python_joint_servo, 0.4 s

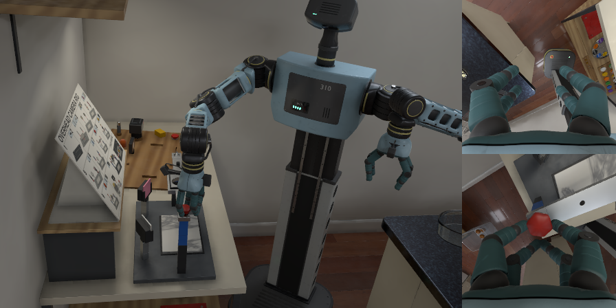R joints 71 16 -56 52 -122 99 14, 612 -166 253, 0 0 -100, -97 -24 0, 30, tips 18 -22 130, 19 24 131, -19 7 131, -19 -3 131. L joints 82 79 -61 127 -78 108 -41, 361 301 400, 0 0 -100, 0 -100 0, 60, tips 19 38 131, 19 -38 131, -19 -37 131, -19 38 131. Torso joints 830. Base. Camera 1510 353 978, -81 -37 -46, -46 89 9
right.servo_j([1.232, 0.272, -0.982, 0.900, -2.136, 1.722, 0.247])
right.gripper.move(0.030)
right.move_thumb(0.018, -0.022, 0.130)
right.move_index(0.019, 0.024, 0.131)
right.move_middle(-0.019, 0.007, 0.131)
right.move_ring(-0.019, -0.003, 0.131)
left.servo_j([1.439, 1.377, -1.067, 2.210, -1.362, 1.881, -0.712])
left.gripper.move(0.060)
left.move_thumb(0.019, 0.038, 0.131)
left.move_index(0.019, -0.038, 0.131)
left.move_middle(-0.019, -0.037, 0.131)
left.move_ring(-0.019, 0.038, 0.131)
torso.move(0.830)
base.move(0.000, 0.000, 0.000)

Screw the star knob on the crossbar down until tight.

right.servo_j([1.243, 0.238, -0.959, 0.836, -2.169, 1.715, 0.581])
right.gripper.move(0.016)
right.move_thumb(0.018, -0.004, 0.124)
right.move_index(0.018, -0.006, 0.118)
right.move_middle(-0.019, -0.020, 0.114)
right.move_ring(-0.019, 0.025, 0.112)
left.servo_j([1.439, 1.378, -1.067, 2.211, -1.362, 1.881, -0.711])
left.move_thumb(0.019, 0.039, 0.131)
left.move_index(0.019, -0.037, 0.131)
left.move_middle(-0.019, -0.038, 0.131)
